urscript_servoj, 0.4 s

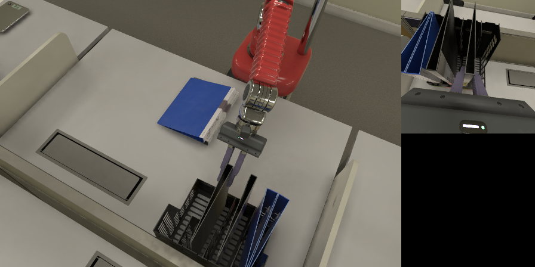R joints -15 29 79 -16 35 25, 795 157 293, 63 0 -78, 0 -100 0, 21. Camera 1155 269 1171, -45 -25 -86, -48 88 0
servoj([-0.2537, 0.5136, 1.3813, -0.2790, 0.6039, 0.4315])
rq_move(213)

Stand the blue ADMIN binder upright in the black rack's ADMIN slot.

servoj([-0.2551, 0.5036, 1.3883, -0.2786, 0.6108, 0.4315])
rq_move(180)
